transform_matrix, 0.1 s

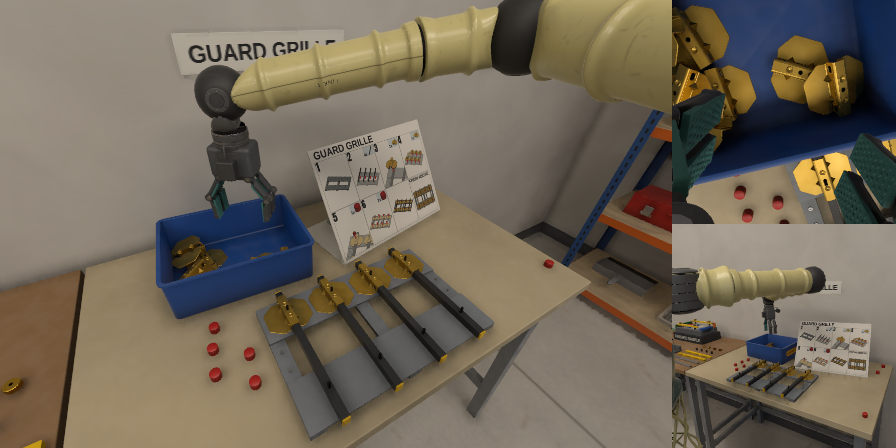R 752 -501 199, 0 0 -100, -96 -28 0, 91. Base. Camera 374 -73 555, 30 -75 -58, -92 -38 1
matrix: 0.282 -0.959 -0.002 0.752 -0.959 -0.282 0.000 -0.501 0.000 0.002 -1.000 0.199; gripper: 0.091
base: 0.000 0.000 0.000

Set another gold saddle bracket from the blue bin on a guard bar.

matrix: 0.126 -0.992 -0.002 0.755 -0.992 -0.126 0.001 -0.506 -0.002 0.002 -1.000 0.194; gripper: 0.084
